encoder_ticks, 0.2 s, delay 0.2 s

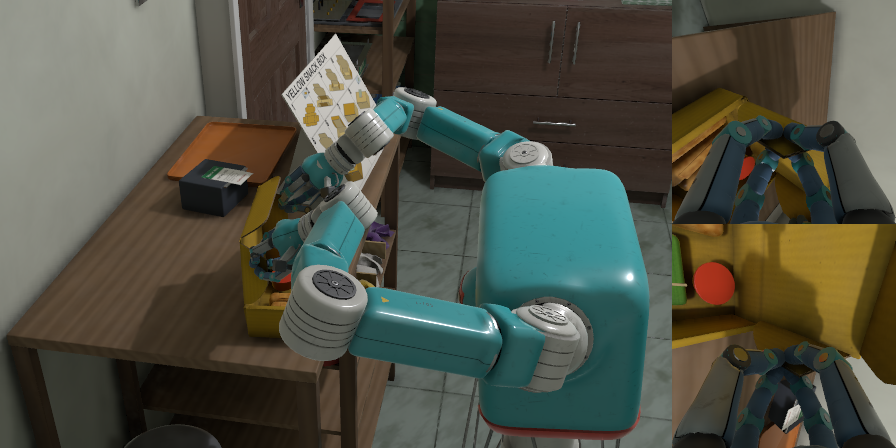R joints 83 61 -50 126 59 -87 113, 509 -163 154, 73 15 -67, 61 -59 53, 0, tips 0 -8 120, 9 0 122, 0 5 122, -6 0 122. L joints 108 48 -76 119 -121 80 133, 508 53 157, 75 -16 -64, 59 60 54, 0, tips 0 9 121, 11 0 122, 0 -5 122, -7 0 121. Torso joints 323. Base. Camera 158 1238 953, 15 -85 -51, -99 -17 -2
2994,2740,1477,3484,2723,1058,3338,0,0,-8,120,9,0,122,0,5,122,-6,0,122,3273,2592,1183,3398,669,2956,3565,0,0,9,121,11,0,122,0,-5,122,-7,0,121,323,0,0,2048

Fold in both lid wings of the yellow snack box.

3009,2582,1334,3489,2391,902,3588,0,0,9,109,-21,4,97,-1,-28,86,29,3,85,3261,2480,1079,3397,436,3151,3826,0,0,-14,104,-21,0,95,0,27,92,23,0,94,322,0,0,2048
